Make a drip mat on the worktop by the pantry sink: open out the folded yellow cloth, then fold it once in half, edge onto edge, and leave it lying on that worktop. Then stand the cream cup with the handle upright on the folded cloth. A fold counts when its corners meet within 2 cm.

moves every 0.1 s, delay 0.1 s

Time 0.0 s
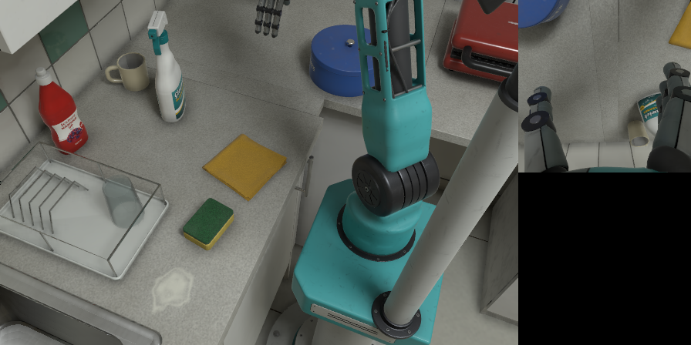C551 R512649482500600500462500407106t500436622i519562623m500562623r481562623

hold
Ri500502499r500502499
Ri500509496r500509496
Ri500512494r500512494
Ri500519488r500519488
Ri500515490r500515490
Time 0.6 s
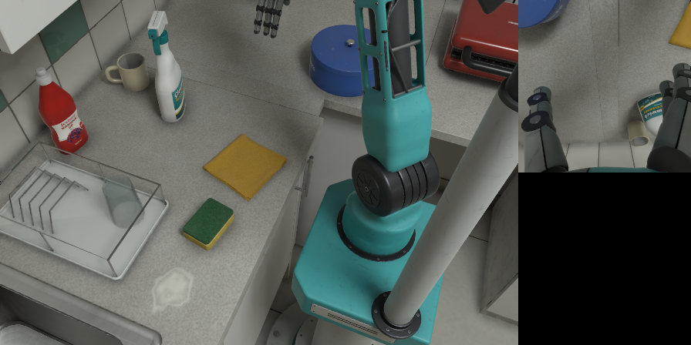C551 R512649482500600500462500407106t500436622i519572619m500562623r481572619

Ri500511492r500511492
Ri500506495r500506495
hold
hold
R499503492500501500500t500504500m500496500
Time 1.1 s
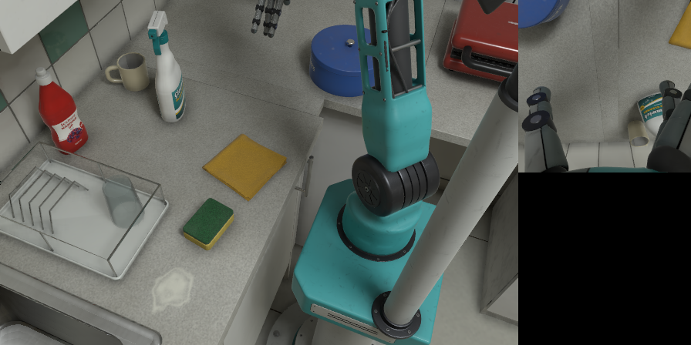C551 R512649482500600500462500407106t500436622i519585609m500562623r481585609

R496509481500502500500t500505500m500495500
R494514469500503500500
R492518460500504500500t500503501m500495501
R491519455500505500500t500510502i500498501m500484503r500498501
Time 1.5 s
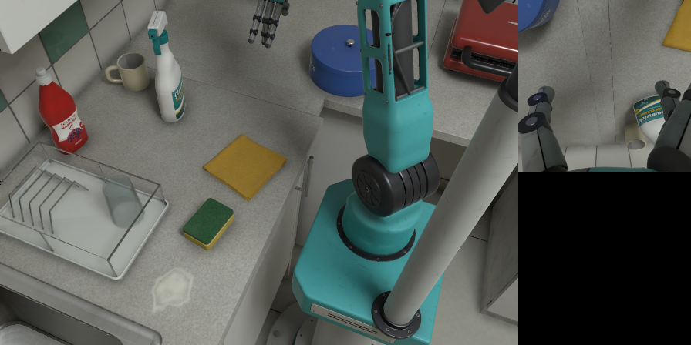C551 R510652475500600500460500409102t500440622i519586609m500557624r481586609

R491521451500505500500t500501500i500501499m500499500r500501499
R491523448500505500500t500505501i500500499m500493501r500500499
R490523449500505500500t500497499i500503497m500508498r500503497
R490523449499505500500
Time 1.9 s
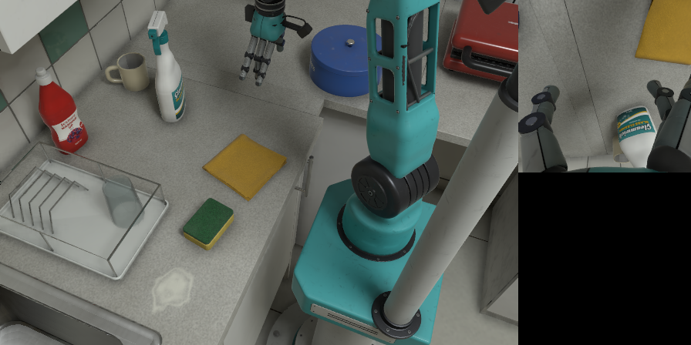C551 R507661454500600501453501412091t500445623i519583611m500550625r481583611

R490522450499505500500
R491520455500505500500t500498499
R492519458500504500500t500499499
R493517461499504500500
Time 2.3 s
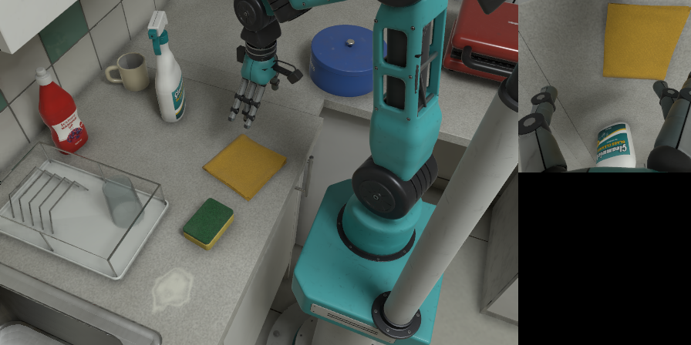C551 R502671433500600501446501416099t500443622i519583612m500556624r481583612

R494514467499504500500
R495512472
R496511476500502500500
R497508484
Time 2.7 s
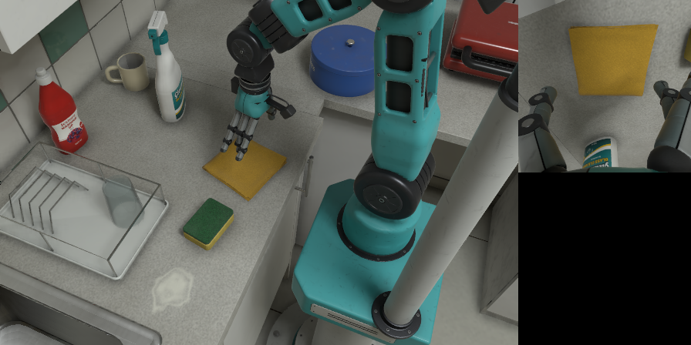C551 R500678418501600500442500419100t500442622i519583612m500557624r481583612

hold
hold
R500502500
R500512501500501501500
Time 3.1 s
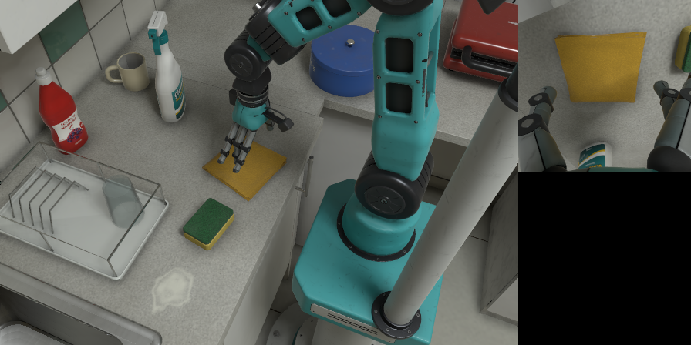C551 R499680414501600500441501419100t500442622i519583612m500557624r481583612

R500523503
R501529504500501500500
R501530504
R501527503500501500500
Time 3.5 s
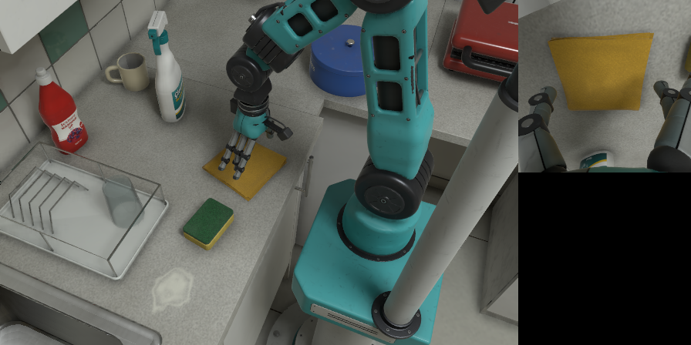C551 R499688415500600500440500420100t500442622i519583612m500557624r481583612

R500523502
R501517502500501500500
R501512502
R500507501
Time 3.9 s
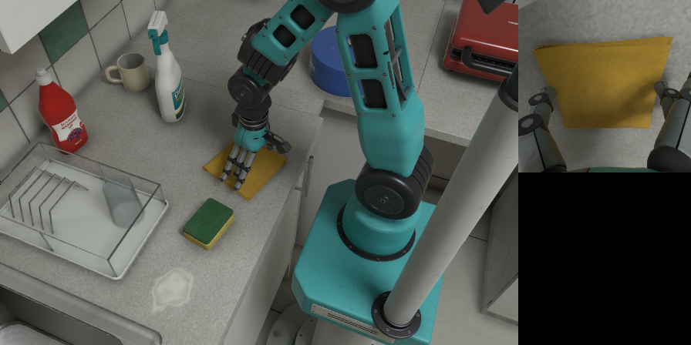C551 R499698416500600500439500421100t500442622i519583612m500557624r481583612

hold
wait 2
R500500500
R500502500
R500503500
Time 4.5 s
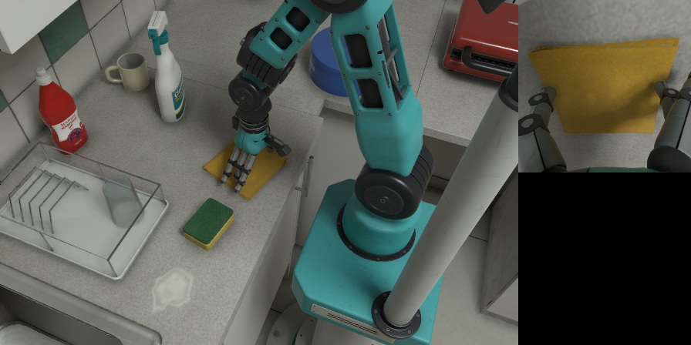C551 R499700416500600500439500421100t500442622i519583612m500557624r481583612

R500504500
R500504500
R500503500
R500503500
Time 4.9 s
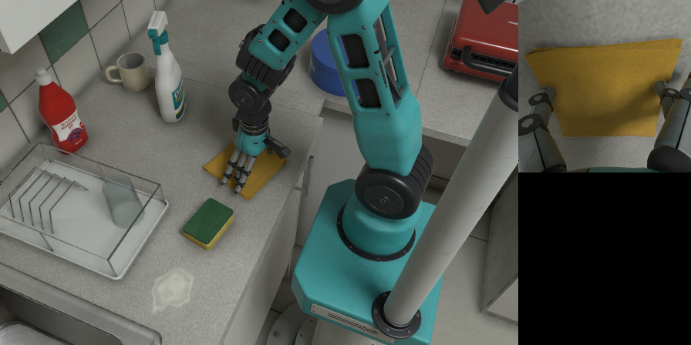C551 R499702416500600500439500421100t500442622i519583612m500557624r481583612

R500504500
R500504500
R500503500
R500500500
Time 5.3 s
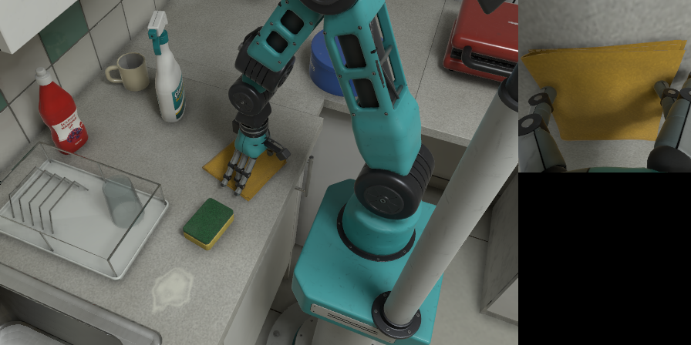C551 R499703416500600500439500421100t500442622i519583612m500557623r481583612

hold
R500500500m500499500
hold
hold
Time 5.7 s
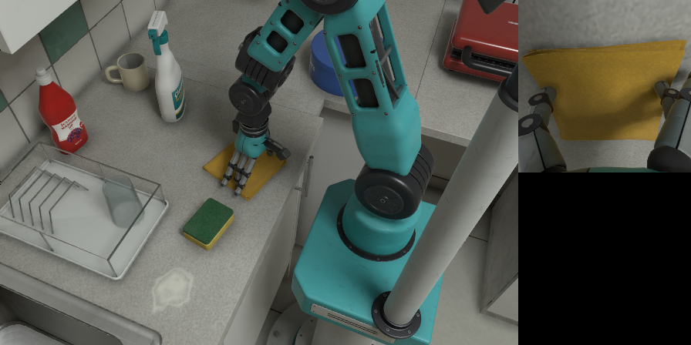C551 R499703416500600500439500421100t500442622i519583612m500557623r481583612

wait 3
R500501500500501500500
R497501499500507500500
R493501499500513500500
R491501499500516500500
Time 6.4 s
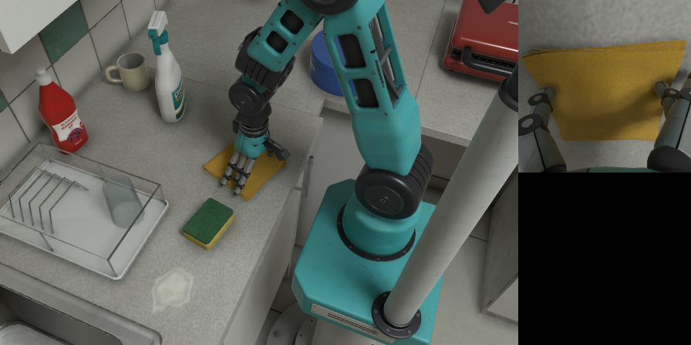C551 R499703416500600500435500424100t500442622i519583612m500557623r481583612

R491501499501517500500
R492501498501518500500
R492501498500517499500
R492501499500517499500
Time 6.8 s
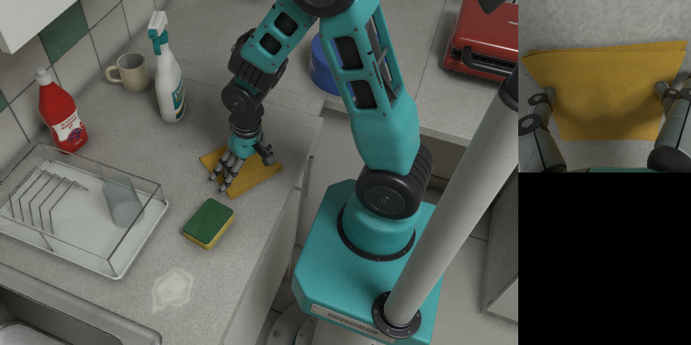C551 R495703416500600500418500442100t500442622i519583612m500557623r481583612

R492501499500517500500
R492502499501517500500
R491501499501517500500
R491501499500517500500m500498501
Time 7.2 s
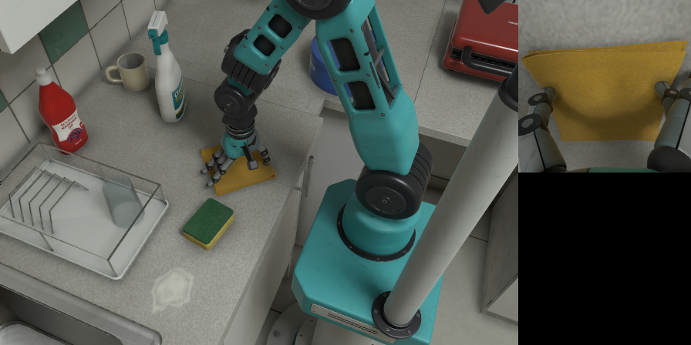C551 R492703415500600500407500464101t500442622i519583612m500557623r481583612

R492502498500517499500
R492501498500517499500
R492501499500517499500
R492502499500517499500
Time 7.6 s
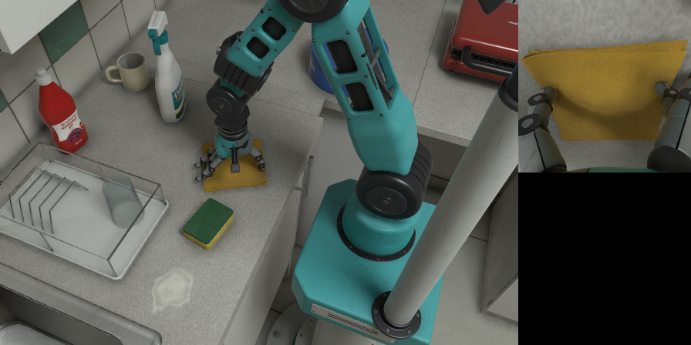C551 R488703414500600500401500489100t500442622i519583612m500557623r481583612

R492501499501517500500
R491501499501517500500
R491501499500517499500
R492501498500517499500
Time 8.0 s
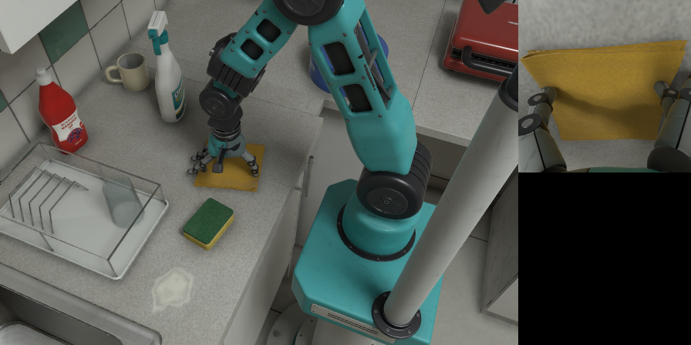C551 R485703414499600501401499514100t500442622i519583612m500556623r481583612

R493501498500516499500
R495501499500510500500
hold
hold
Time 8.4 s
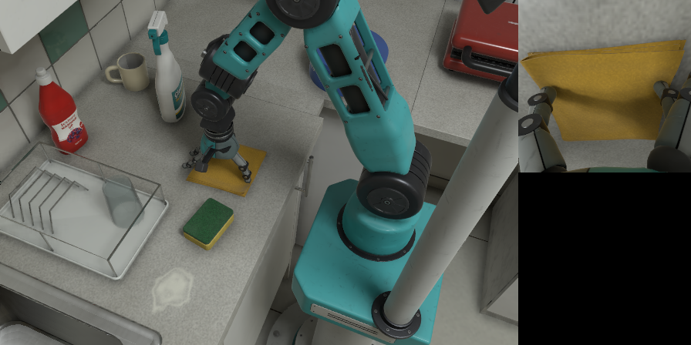C551 R482703413500600501406499535100t500442622i519583612m500556623r481583612

R503493496499500499500t500502500m500498500
R507485491t500506500m500495500
R512483485t500509500m500492500
R515484480t500510500m500491500
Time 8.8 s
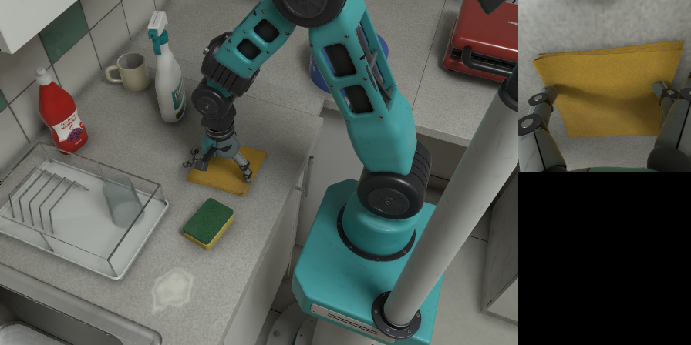C551 R483700411500600500407500535095t500444622i519583612m500554624r481583612

R516485479t500509500m500490500
R514488481t500507500m500489500
R512490484t500506500m500489500
R511491486499499499500t500506500m500489500
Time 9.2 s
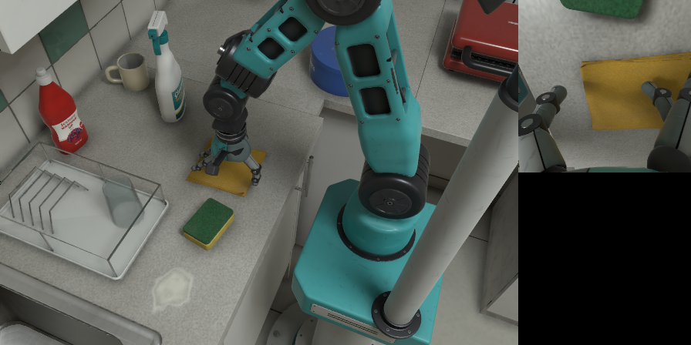C551 R489694403500600500406500535074t500454622i519583612m500542623r481583612

R506494492t500507500m500489500
R502498497500500500500t500508500m500488500
Rt500508500m500495500
Rt500508500m500495500
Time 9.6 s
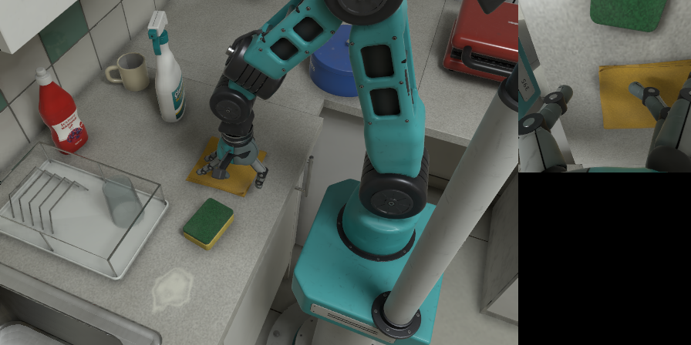C551 R492691399501600499406501535054t500460622i519583612m500529624r481583612

Rt500508500
Rt500508500
Rt500505500
Rt500505500
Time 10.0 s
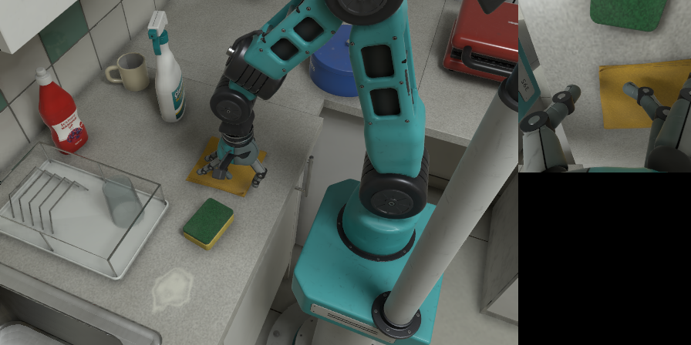C551 R492691399501600500406501535041t500469622i519583611m500525624r481583611

R500505501500500501500t500504499i500503497m500493498r500503497
R499515503501500503500t500513497i500501499m500480494r500501499
R499521503502501505500t500503500i500503497m500501500r500503497
R499520502502501504500i500502498r500502498
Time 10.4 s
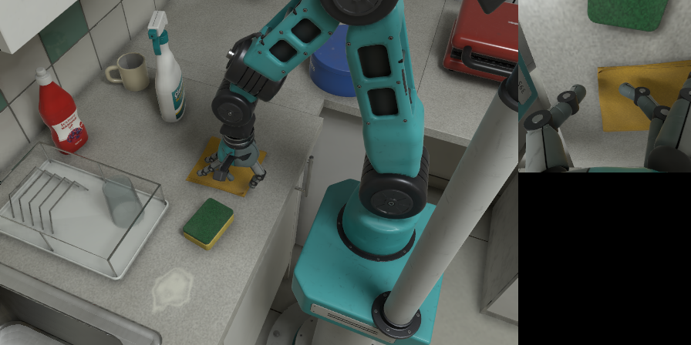C551 R492694400499600500406499535028t500475621i519582612m500517622r481582612

R499517501501500503500t500497501i500504496r500504496
R500514500
R500508500
R500504500
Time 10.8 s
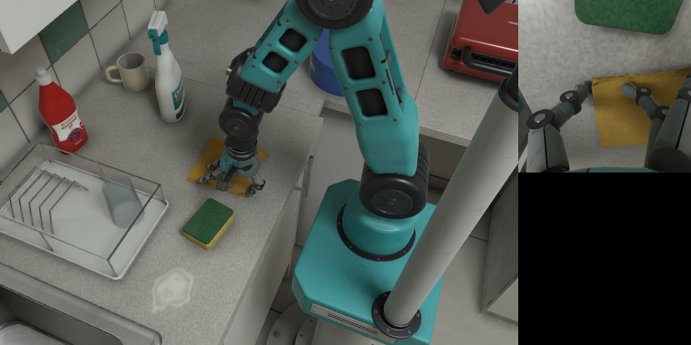C551 R492702400494600502407494535033t500476622i519582612m500523623r481582612

hold
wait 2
Rt500503500m500497500
Rt500505500m500495500
Rt500505500
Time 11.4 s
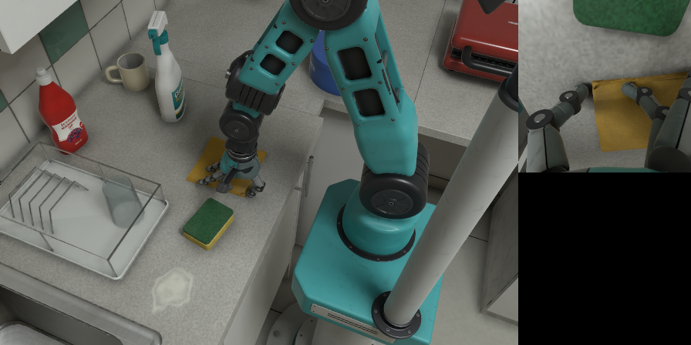C551 R492703400494600502407494535033t500476622i519582612m500523623r481582612

Rt500505500m500495500
Rt500505500m500495500
Rt500505500m500495500
Rt500505500m500495500
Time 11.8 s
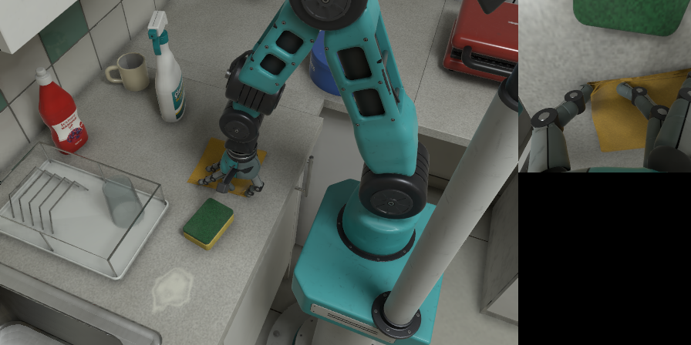C551 R492703400494600502407494535022t500481622i519582612m500518623r481582612

Rt500505500m500495500
Rt500505500m500495500
Rt500505500m500495500
Rt500505500m500495500
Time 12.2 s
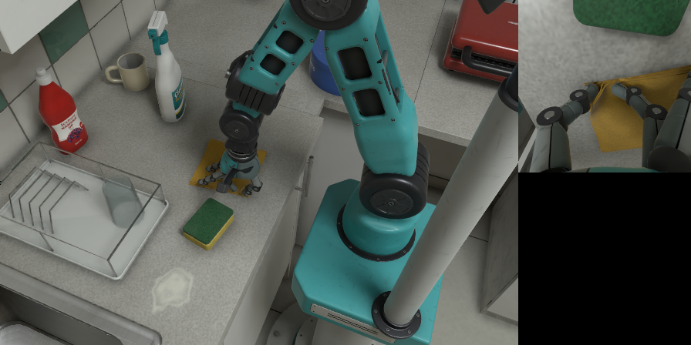C551 R492703400494600502407494535011t500487622i519582612m500513623r481582612

Rt500505500m500495500
R500500500t500505500m500494500
Rt500505500m500494500
Rt500505500m500494500
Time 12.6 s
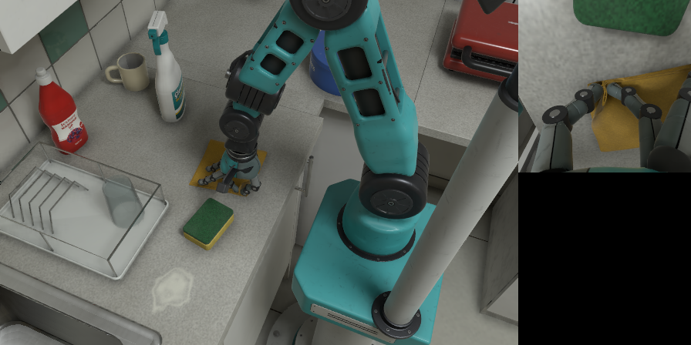C551 R492703400494600502407494535002t500491622i519582612m500508624r481582612

Rt500506499m500493499
Rt500506497m500491496
Rt500516492i500502498m500476486r500502498
Rt500525485i500499500m500464474r500499500
Rt500528482i500497502m500461469r500497502
Ri500496503r500496503
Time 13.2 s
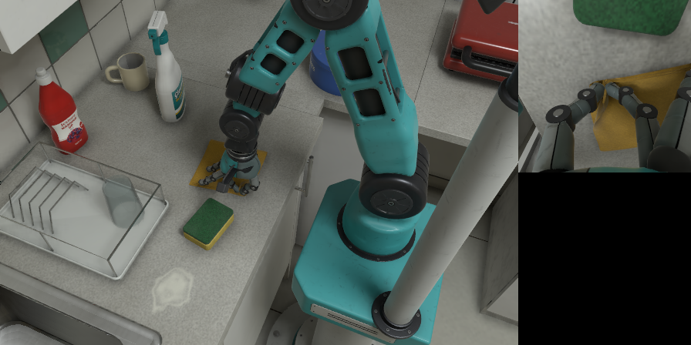C551 R492702400494600502407494535000t500493622i519580614m500506624r481580614

Ri500498502r500498502
Ri500499501r500499501
hold
hold
hold
Ri500499501r500499501
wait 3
R499496501
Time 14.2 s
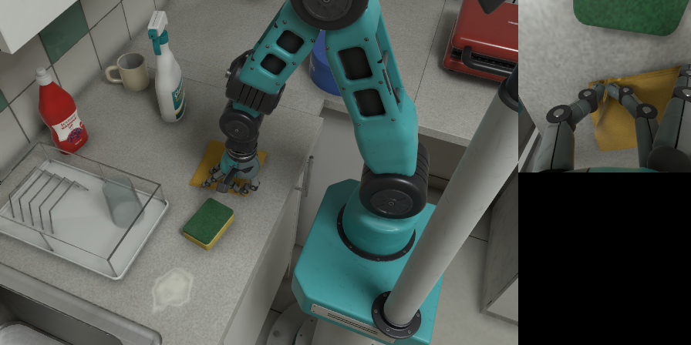C551 R492703400494600502407494535000t500494622i519574618m500506624r481574618

R497491501
R496489501
R497490501
R498494501
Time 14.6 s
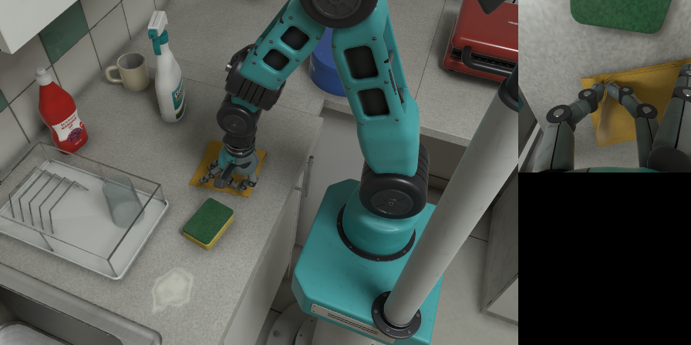C551 R491699401494600502407494535000t500494622i519574618m500506624r481574618

hold
hold
hold
R491497508499513497500
R483494517498525494500
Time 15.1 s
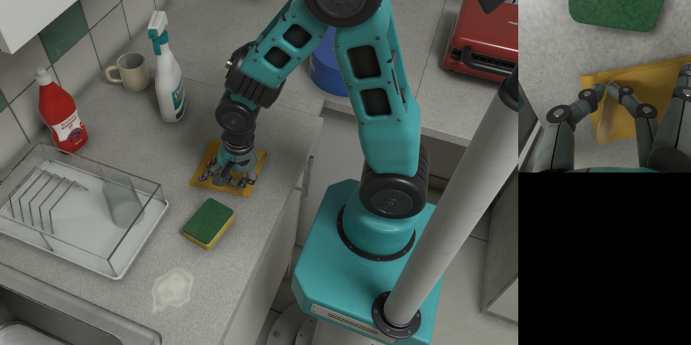C551 R490698401494600502407494535000t500494622i519574618m500506624r481574618

R480494521498530495500
R482494521499530498500
R485493522500529500500
R486493523501529501500
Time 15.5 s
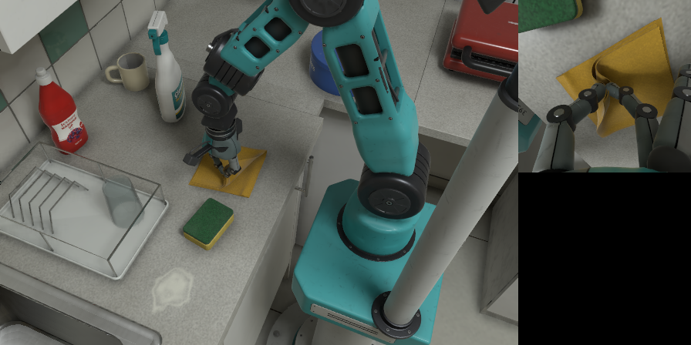C551 R483695409501600500428500569000t500494622i519574618m500507625r481574618

R488495524501530500500
R491497525500529500500
R493499526500529500500
R494500526501529500500
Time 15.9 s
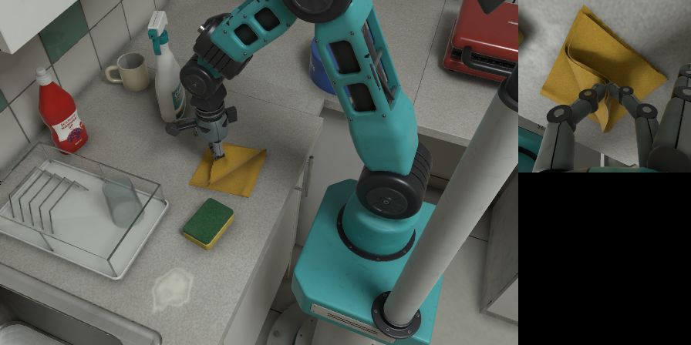C551 R478693419500600500464500593000t500495622i519574618m500507625r481574618

R496501526501528500500
R499500526501527501500
R502500526500527501500
R504500526500528500500
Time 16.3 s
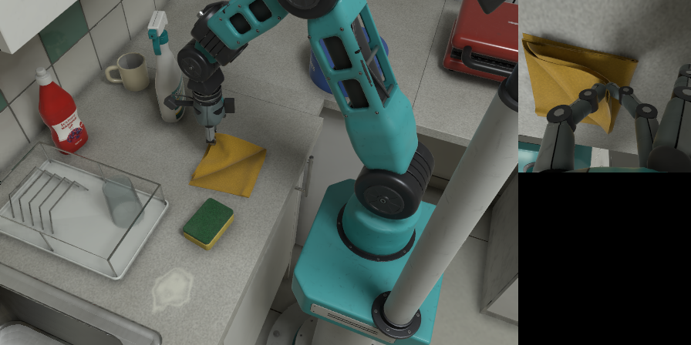C551 R476693430500600500506500600000t500495622i519574618m500507625r481574618

R507500525500527500500
R509500524501527500500
R512501524501527500500
R513501523500527500500t500525483
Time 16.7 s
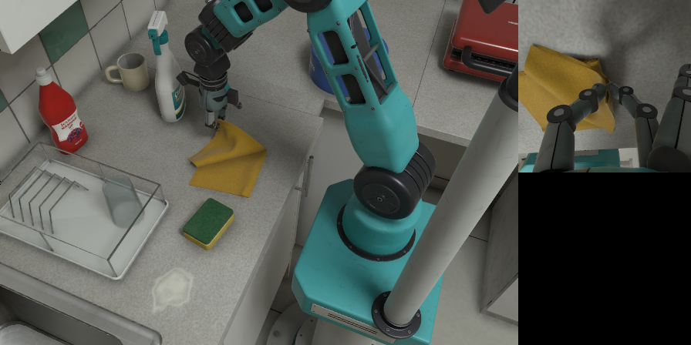C551 R479693441500600500545500589000t500495622i519574618m500506624r481574618

R516500521500527500500
R518500520500527500500
R520500518501527500500
R521500516501527500500
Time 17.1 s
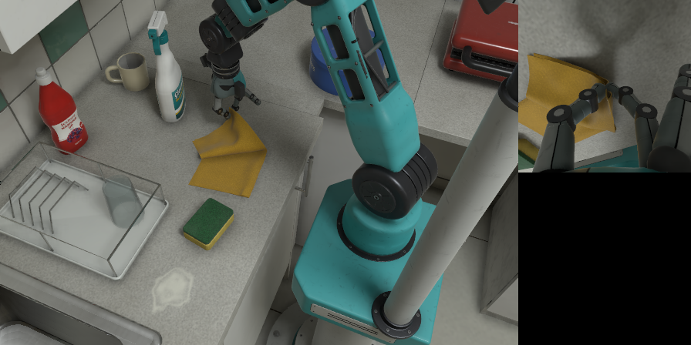C551 R485693451500600500577500564000t500495622i519574618m500506624r481574618

R522500513500527500500
R523501512500527500500
R524504510500527500500m500460468
R526506509500527500500
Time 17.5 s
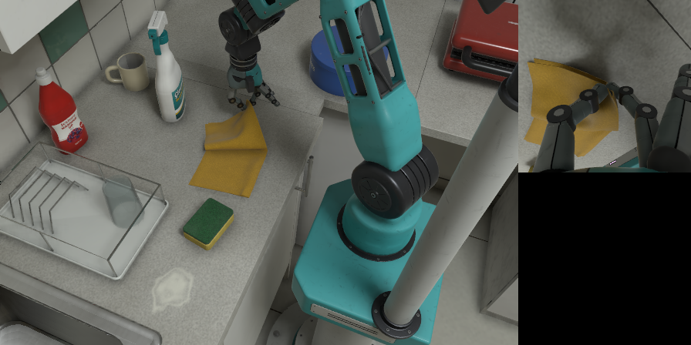C551 R494693457500600500596500528000t500496621i519574618m500507625r481574618

R526508507500527499500
R527509504500527499500
R527510501501527500500t500523485
R525509499501525500500
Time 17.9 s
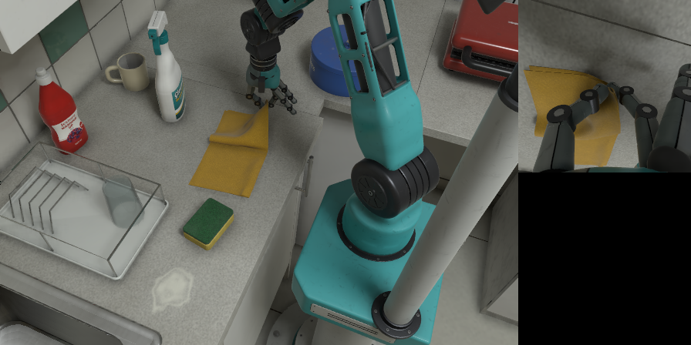C551 R506697460500600500599500487000t500496620i519574618m500507625r481574618

R516505499500516500500
hold
hold
hold
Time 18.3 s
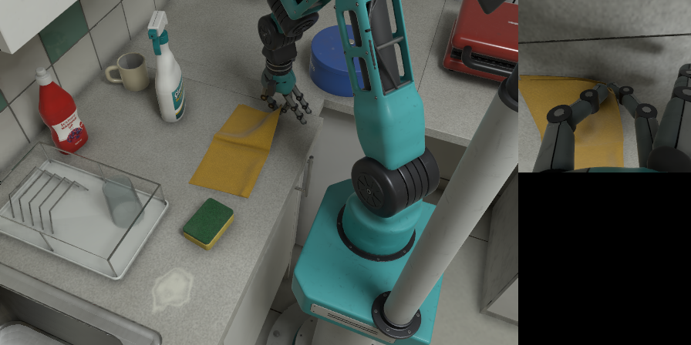C551 R513699460500600500593500463000t500496621i519574618m500507625r481574618

hold
Rt500522486m500461469
Rt500504498i500504497m500479487r500504497
Rt500469506i500508494m500519502r500508494
Rt500455504m500547499
Rt500447499i500507495m500554497r500507495
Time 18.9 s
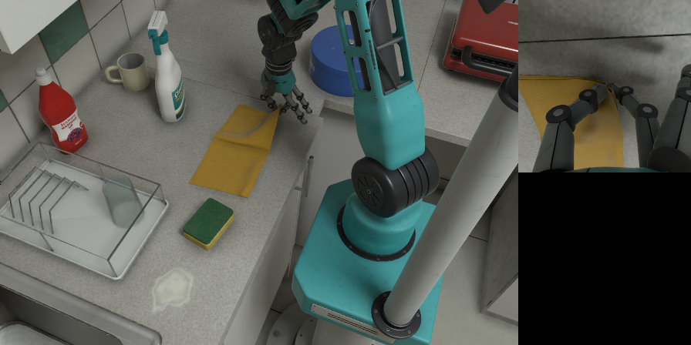C551 R513699460500600500593500464001t500492622i519577616m500508625r481577616

Rt500463495i500506495m500536495r500506495
Rt500479495m500514496
Rt500491497
hold
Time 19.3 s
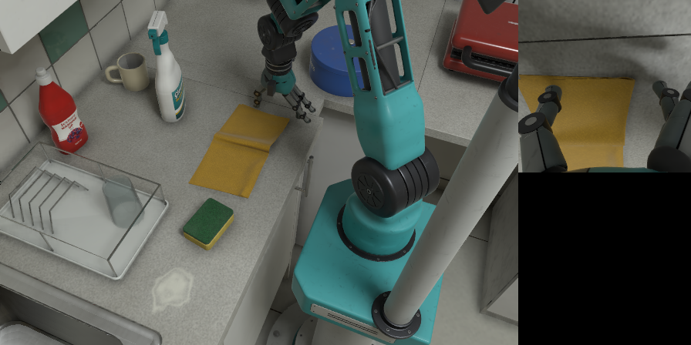C551 R513699460500600500593500464096t500445623i519585610m500556623r481585610

hold
Rt500499500
hold
hold
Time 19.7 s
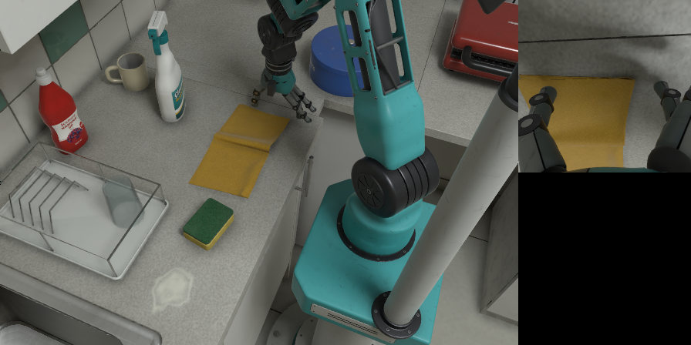C551 R513699460500600500593500464100t500442622i519586609m500557623r481586609

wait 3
R501499500
R504493498
R507488497
R508486497
R506488498
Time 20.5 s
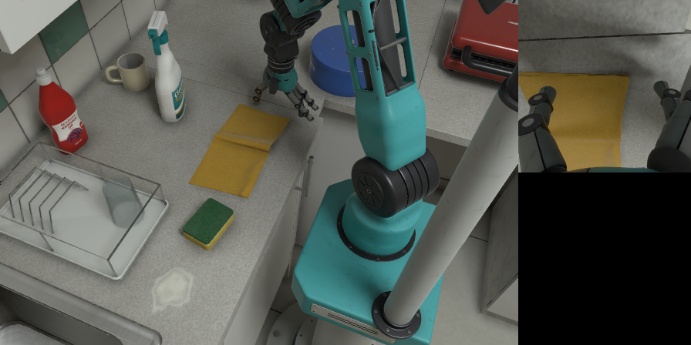C551 R514696459500600500593500464100t500442622i519586609m500557623r481586609

R504493498
hold
R500500500
hold
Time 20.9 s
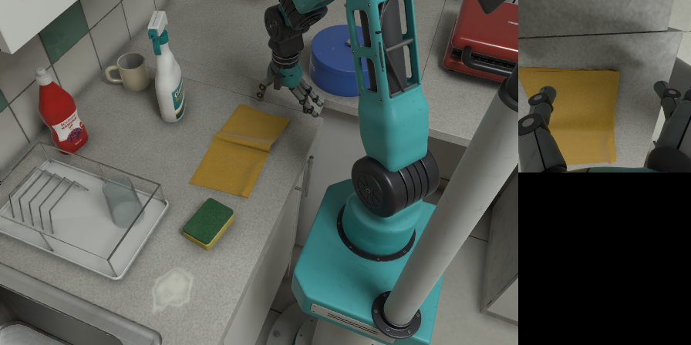C551 R516693459500600500593500464100t500442622i519586609m500557623r481586609

R497500499500496500500
R489500491500482500500
R481500483500467500500
R475500478500457500500
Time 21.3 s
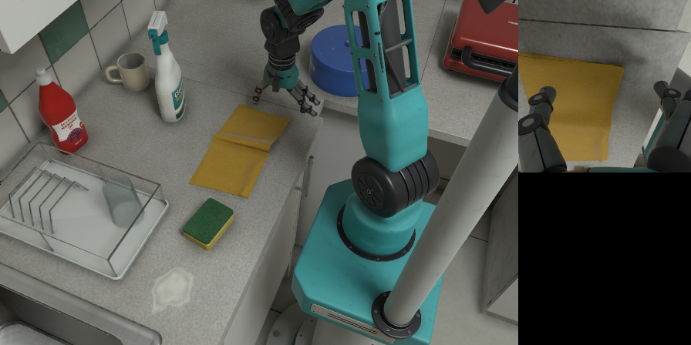C551 R513693456500600500598500482100t500442622i519586609m500557623r481586609

R472501476499453500500
R471501474499451500500
R472500475499451500500
R474500476500453500500
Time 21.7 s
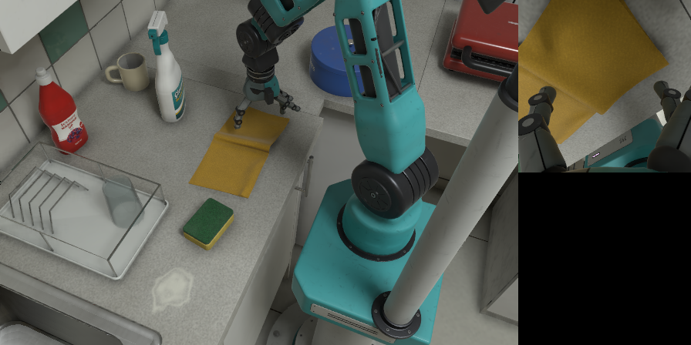C551 R501693445500600500587500549100t500442622i519586609m500557623r481586609

R475501478500457500500
R479501482499464500500
R483500486499471500500
R491500492500484501500
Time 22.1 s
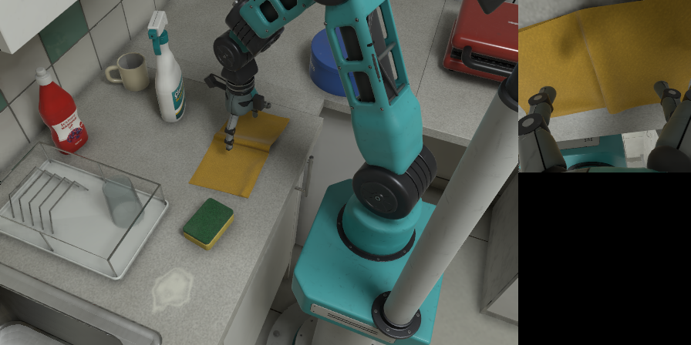C551 R492694437501600500544500590100t500442622i519586609m500557623r481586609

R497500497500495501500
hold
hold
R500502500
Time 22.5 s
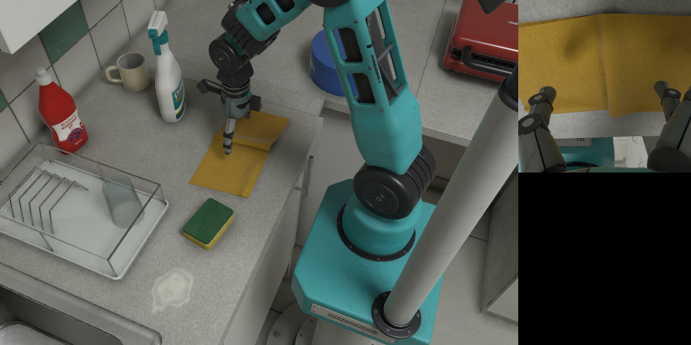C551 R490694435500600500536500593100t500442622i519586609m500557623r481586609

R500509500
R501516500
R501517500
R500516500
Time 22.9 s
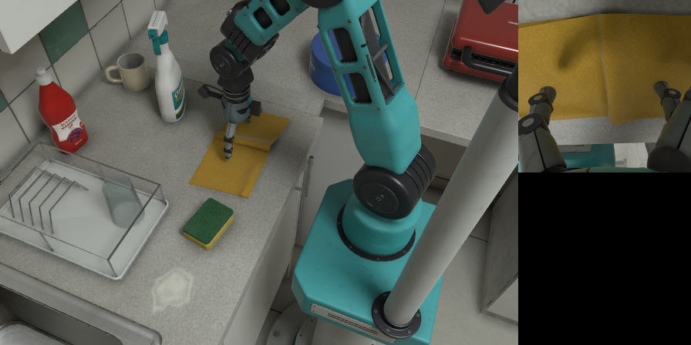C551 R490698435500600500536500593100t500442622i519586609m500557623r481586609

R500513500
R500510500
hold
hold
